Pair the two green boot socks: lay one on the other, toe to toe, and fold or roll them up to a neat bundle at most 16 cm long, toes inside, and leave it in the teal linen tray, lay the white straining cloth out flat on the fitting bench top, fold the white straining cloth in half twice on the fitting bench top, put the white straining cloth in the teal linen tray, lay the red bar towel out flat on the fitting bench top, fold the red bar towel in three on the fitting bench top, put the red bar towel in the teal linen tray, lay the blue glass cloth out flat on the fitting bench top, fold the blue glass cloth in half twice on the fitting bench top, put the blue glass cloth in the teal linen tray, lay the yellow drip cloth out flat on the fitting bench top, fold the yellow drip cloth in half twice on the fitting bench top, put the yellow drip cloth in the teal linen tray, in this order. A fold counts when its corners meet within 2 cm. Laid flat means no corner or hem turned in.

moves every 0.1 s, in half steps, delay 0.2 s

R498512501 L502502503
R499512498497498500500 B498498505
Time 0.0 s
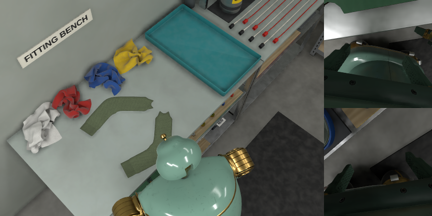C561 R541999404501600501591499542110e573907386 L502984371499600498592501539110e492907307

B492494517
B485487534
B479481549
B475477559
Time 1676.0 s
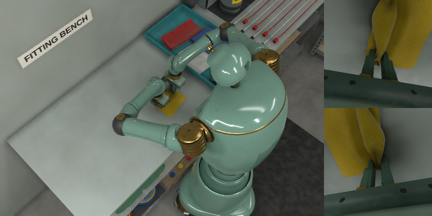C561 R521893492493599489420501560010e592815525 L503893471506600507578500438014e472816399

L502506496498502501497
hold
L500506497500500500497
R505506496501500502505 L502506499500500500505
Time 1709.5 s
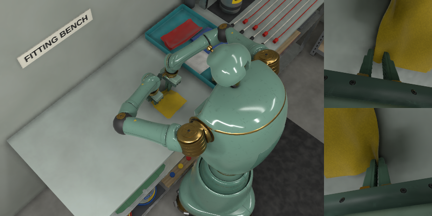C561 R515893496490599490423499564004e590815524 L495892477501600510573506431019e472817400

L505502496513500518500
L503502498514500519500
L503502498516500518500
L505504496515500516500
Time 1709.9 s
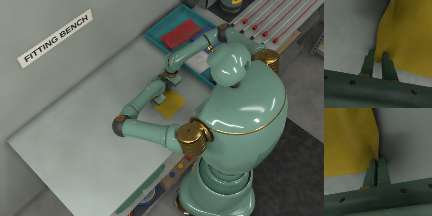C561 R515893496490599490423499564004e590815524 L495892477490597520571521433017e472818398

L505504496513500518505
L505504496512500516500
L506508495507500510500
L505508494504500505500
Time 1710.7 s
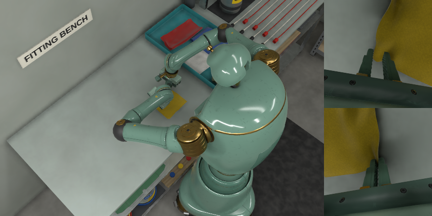C561 R515893495490599490423499564004e590815524 L495891477474590536565544438021e472821395

L506504495494500495500
R504498489498496501500 L508498497486500485506
R504498489497496502500 L507490500483502480500
R504496489496496501500 L507484500484502479500
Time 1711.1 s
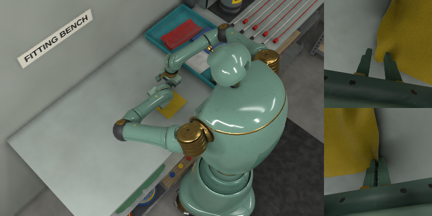C561 R515893495490599490423499564004e590815524 L495890477475590535566542438027e472821395

R504496489495498504500 L509482506486502478500
R504496489492498506500 L512486516489502476500
R506498491492498506500 L518488524492502473500
R506498491492498509500 L522490523495502474500
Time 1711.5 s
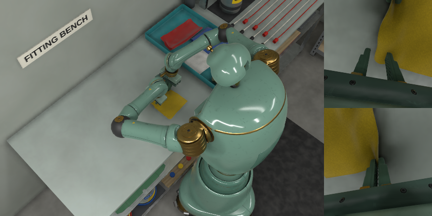C561 R515893495489599487423499563004e591816525 L496888478489596524570525433032e471816397

R504496489493498508500 L524494519498504477500
R507496490494496505500 L522502516500502483500
R507498490494496505500 L522506513500502487500
R506498491494498505500 L524506512502502489500
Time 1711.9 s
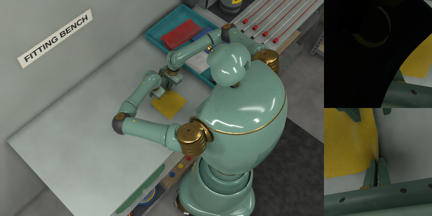C561 R515892495484597481423499564004e595817526 L499886483509597521572508431032e472816400

L520504507501502492500
hold
hold
hold
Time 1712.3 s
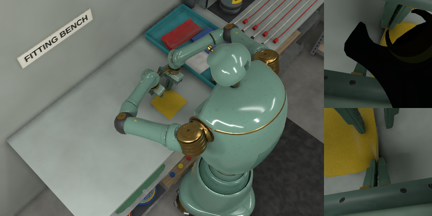C561 R515892496481596477423500563004e597819526 L502887487517596521573502431032e474818402

R506498488501498502500 L512496496
hold
hold
hold
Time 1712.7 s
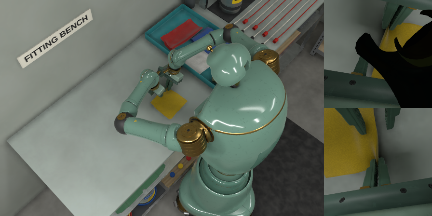C561 R515892495481596477423499563004e598819526 L502887487517596521573502432032e474818402

L514494495491506492500
L514488495481508484504
L517484492478508481500
L523482488480510480500
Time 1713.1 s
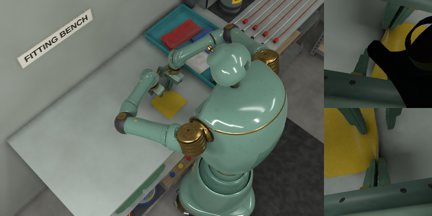C561 R515892495481596478423499563004e598819526 L501887487520596518573498431032e474818403

L530482487480514480500
L538480487480516480500
L546478488482518479500
L553476487483522480500
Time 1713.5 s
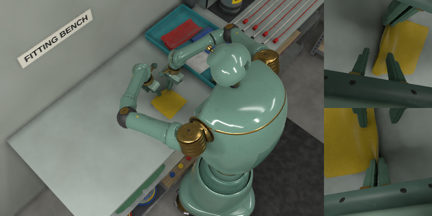C561 R515892495481596478423499563004e598819526 L500886486533594501570476433036e477817409

L559474485487526482500
L566474488491528484500
L552478486491522484500
L564476482496526488500
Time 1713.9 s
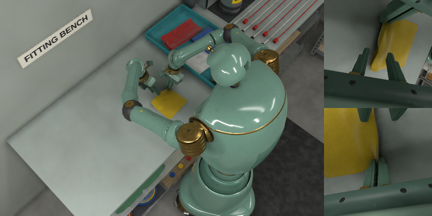C561 R515892495481596478423499563004e598819526 L499884485545588486565457437036e482816417

L595470483506536491500
hold
L592474486
hold
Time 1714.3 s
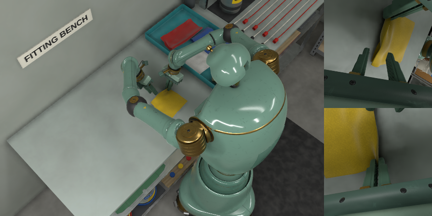C561 R515892495481596478423499563004e598819526 L496884485551583480562448442036e486816421

L581476484509532496505
L586472488513534498500
L595464483517536502500
L577460469519528508500
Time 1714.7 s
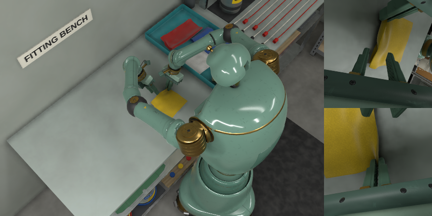C561 R515892495481596478423499563004e598819526 L498884485551584479562448441036e486816421

L533468460516512515505
L506474455517502522500
L514472455518506524504
L524468455521510524500
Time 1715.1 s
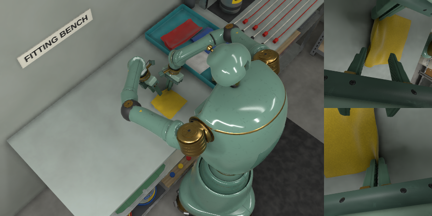C561 R515892495481595478423499563004e598819526 L499880482542589485565459436046e479814413

L528468457520508527514
L528468454516506525500
L527466452513504520510
L527468452509502518500
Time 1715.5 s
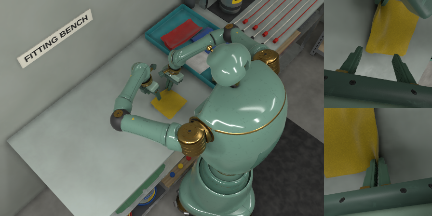C561 R515892495481595478423499563004e598819526 L497875474523597498572482433064e470809400

L525470454508502517506
L521478462505502514500
L516486471503502510500
L511494482
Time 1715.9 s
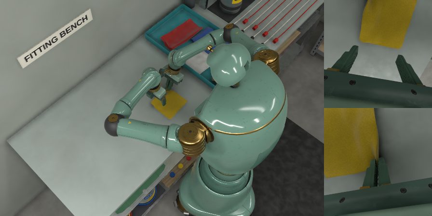C561 R515892495481595478423499563004e598819526 L501868465509599507573498432080e466804392

L506498491500500503500
hold
hold
L504500499
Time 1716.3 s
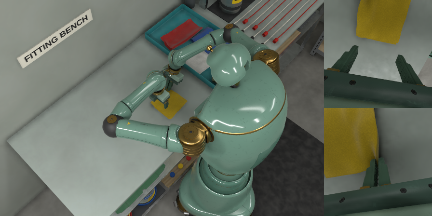C561 R515892495481596478423499563004e598819526 L503866461504599509573503431080e465802390

L504500499500500500493
L500510507497500500500
L493522520497500500487
L490530527497500500500
L493532528499500498493
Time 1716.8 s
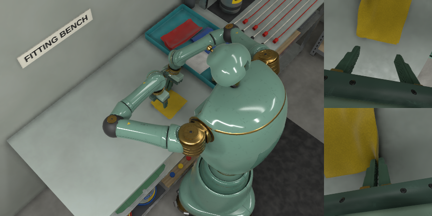C561 R515892495481596478423499563004e598819526 L502867462504600508573502431073e465802391

L493534528499500498500
L492532529497500500496
L492528523
L496520515500500500496
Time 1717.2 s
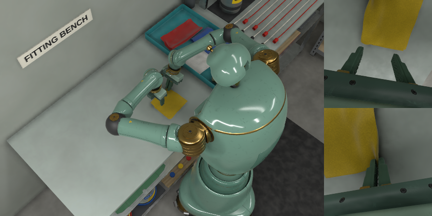C561 R515892495481596478423499563004e598819526 L500873468506600506573500431060e468807395

L499518508499500498500
L498518511499502498496
L498520514
L500520513500500500496
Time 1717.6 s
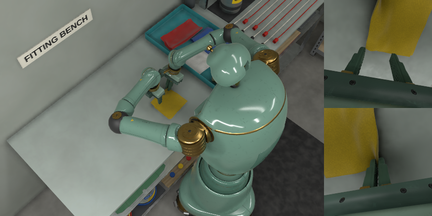C561 R515892495481596478423499563004e598819526 L498879472507600505573498431052e469810399

L503518510499502498500
L503516510
L505516506
L507516500
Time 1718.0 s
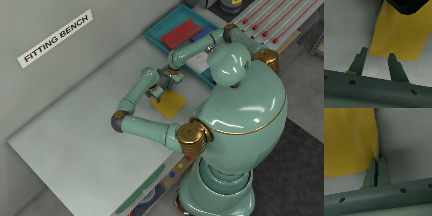C561 R515892495481596478423499563004e598819526 L496883476509600503572496431044e471813401

L509514496
L510512497
L512506499
hold
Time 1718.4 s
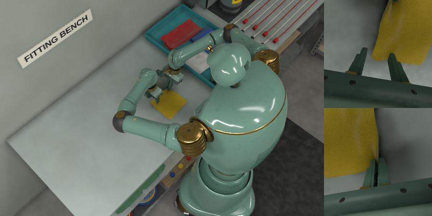C561 R515892495481596478423499563004e598819526 L496887477509600503572496431044e472815402

hold
hold
L512502496
L512508496
L512512496
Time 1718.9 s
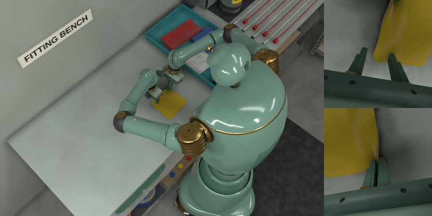C561 R515892495481596478423499563004e598819526 L495888477509600503573496431044e473816402

L512512496
L512512496
L514512495
L515510496
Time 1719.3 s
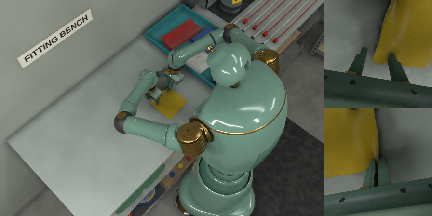C561 R515892495481596478423499563004e598819526 L495891477509600503573496431044e473817402

L513506498
L513504498502504499500
L513502498
L513500498
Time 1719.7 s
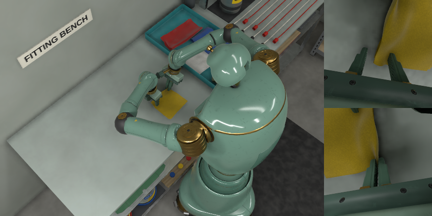C561 R515892495480596478423499563004e598819526 L495893477509600503573496432044e474819402

L512498496
hold
L515498496
hold
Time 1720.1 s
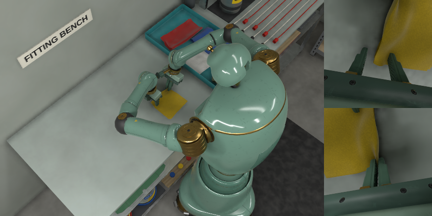C561 R515892495481595478423499563004e598819526 L495893477509600503573496432044e474819402

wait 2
L515498496501504502496
L516498495
L515496494502504503496
L515496494505502504500
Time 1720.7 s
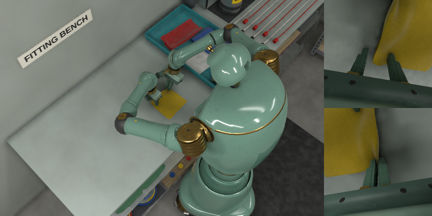C561 R515892495481596478423499563004e598819526 L495893477508600504573496432040e474819402

L515498494505502504495
L514500492504502505500
L512498493502502503495
L512498493502502503500
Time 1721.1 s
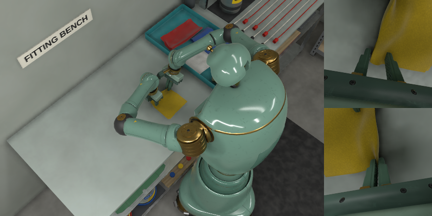C561 R515892495481596478423499563004e598819526 L496893476506600506573500432031e473819401

L511500494504502505500
L509500496504502505500
L506500495505500506500
L503500498508500511500
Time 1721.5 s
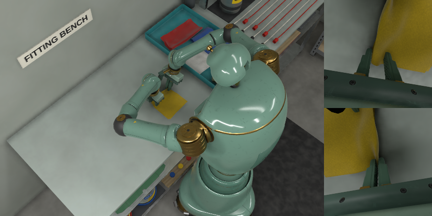C561 R515892495481596478423499563004e598819526 L496893476503600508573503431026e473819400

L503500498514500515497
L506500495516500518500
L506500495514500519500
L505502496514500519500
